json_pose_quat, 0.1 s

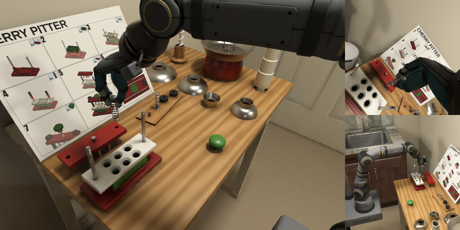R 542 66 187, 2 0 -100, 99 15 2, 6, tips 13 29 104, 20 48 105, 6 48 105. Base. Camera 230 303 456, 45 -64 -62, -79 -61 5
{"arm": {"position": [0.542, 0.066, 0.187], "rotation": [0.008, 0.652, 0.758, 0.008], "gripper": 0.006, "thumb": [0.013, 0.029, 0.104], "index": [0.020, 0.048, 0.105], "middle": [0.006, 0.048, 0.105]}, "base": [0.000, 0.000, 0.000]}

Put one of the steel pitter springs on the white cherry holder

{"arm": {"position": [0.522, 0.121, 0.212], "rotation": [0.012, 0.652, 0.758, 0.013], "gripper": 0.000, "thumb": [0.014, 0.041, 0.100], "index": [0.019, 0.041, 0.102], "middle": [0.005, 0.042, 0.102]}}
